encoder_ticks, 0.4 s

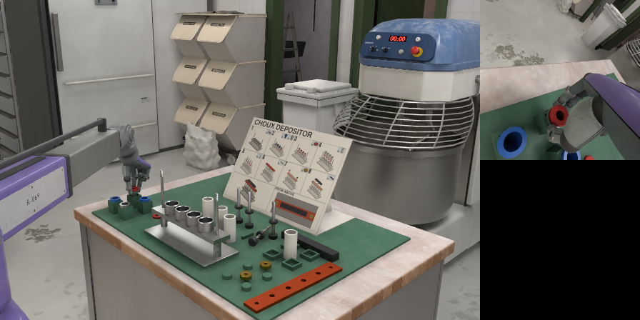R joints -40 88 300 -3 -56 7, 718 565 967, -8 -5 -100, 82 56 -9, 27, tips 14 26 121, 23 69 123, 6 68 122, -8 29 64, -18 31 57. Torso joints 712. Base. Camera -67 -809 1550, 65 70 -30, 74 -68 0
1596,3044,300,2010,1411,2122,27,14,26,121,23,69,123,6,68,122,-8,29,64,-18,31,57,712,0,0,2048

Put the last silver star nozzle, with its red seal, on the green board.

1596,3042,300,2010,1414,2123,12,16,40,117,22,62,122,6,59,119,-8,29,62,-17,31,57,712,0,0,2048
